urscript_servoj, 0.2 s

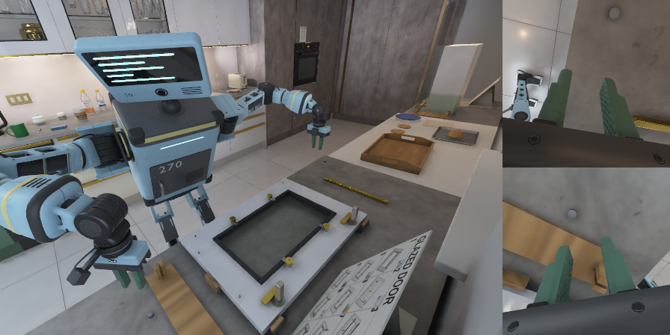R joints 143 54 -120 108 -79 77 -88, 490 -297 119, 0 0 -100, -69 -73 0, 30. L joints 86 114 -72 93 -78 77 -104, 254 698 110, 0 -1 -100, 99 11 0, 30. Torso joints 385. Base. Camera 959 -261 610, -72 51 -47, 61 79 -5
servoj([2.5016, 0.9363, -2.0990, 1.8845, -1.3782, 1.3375, -1.5278]) # right
rq_move(185) # right
servoj([1.4995, 1.9842, -1.2638, 1.6224, -1.3532, 1.3446, -1.8124]) # left
rq_move(184) # left
set_torso([0.385])
set_base([0.000, 0.000, 0.0000])

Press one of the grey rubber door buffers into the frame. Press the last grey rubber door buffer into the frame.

servoj([2.4737, 0.9213, -2.1064, 1.8634, -1.3921, 1.3068, -1.3809]) # right
servoj([1.4805, 1.9361, -1.2719, 1.5261, -1.3546, 1.3283, -1.7689]) # left
set_base([0.000, 0.000, -0.0002])
